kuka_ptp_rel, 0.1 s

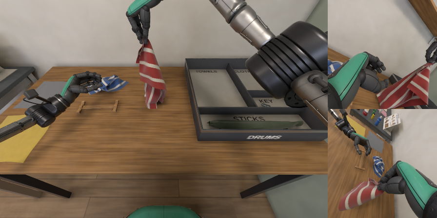R joints 95 3 -56 50 81 -81 -29, 600 72 361, 9 -3 -100, 30 95 0, 0, tips 13 39 126, 17 52 126, 2 49 127, -12 47 122, -28 49 109. L joints 26 69 -42 94 34 28 105, 561 266 217, 36 -93 -10, -90 -31 -31, 26, tips 15 -28 124, 21 -68 125, 4 -69 125, -13 -70 121, -27 -72 109. Torso joints 283. Base. Head 0 43. Camera 119 0 537, 67 0 -74, 0 -100 0

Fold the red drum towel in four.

R: PTP_REL {A1 -0.01, A2 0.04, A3 0.00, A4 0.11, A5 -0.01, A6 -0.01, A7 0.06}
L: PTP_REL {A1 3.47, A2 -1.06, A3 -3.10, A4 -1.86, A5 -3.09, A6 1.12, A7 5.02}
L: GRIP(29.8)
